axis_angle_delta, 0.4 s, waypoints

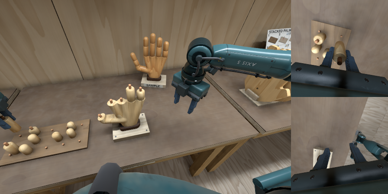R 399 -239 202, 0 0 -100, -91 -42 0, 56. L 546 451 122, 0 0 -100, 100 -1 0, 31. Base. Camera 109 -20 561, 70 -17 -69, -24 -97 0

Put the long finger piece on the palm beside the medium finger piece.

right position: 0.0 0.0 0.0
left position: -2.0 -13.6 5.8; rotation: -0.45 0.89 -0.12 0.3; gripper: 0.1
base: 0.0 0.0 0.0
